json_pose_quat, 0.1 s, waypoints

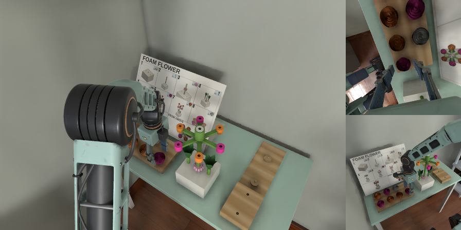R 445 225 73, 0 0 -100, 100 0 0, 65. Base. Camera 84 -157 842, 53 43 -73, 58 -81 -6
{"arm": {"position": [0.445, 0.225, 0.073], "rotation": [0.000, 0.707, 0.707, -0.001], "gripper": 0.065}, "base": [0.000, 0.000, 0.000]}

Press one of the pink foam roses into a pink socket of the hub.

{"arm": {"position": [0.445, 0.225, 0.052], "rotation": [0.001, 0.706, 0.708, 0.002], "gripper": 0.018}, "base": [0.000, -0.001, 0.000]}
